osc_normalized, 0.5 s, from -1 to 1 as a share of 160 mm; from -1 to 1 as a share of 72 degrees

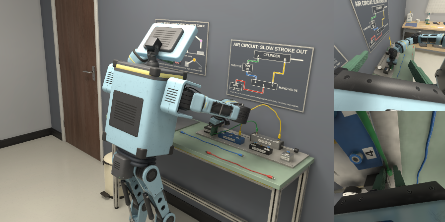R 486 -111 31, 0 26 -97, -100 -3 -1, 22. L 390 159 498, 34 -88 -32, -93 -26 -26, 110. Base. Camera -1138 -1263 812, 68 66 -31, 70 -71 2

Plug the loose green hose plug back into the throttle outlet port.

[-0.014, -0.017, 0.062, 0.000, 0.000, 0.000, 1.00, 0.000, 0.000, 0.000, 0.000, 0.000, 0.000, -1.00, 0.000, 0.000, 0.000]
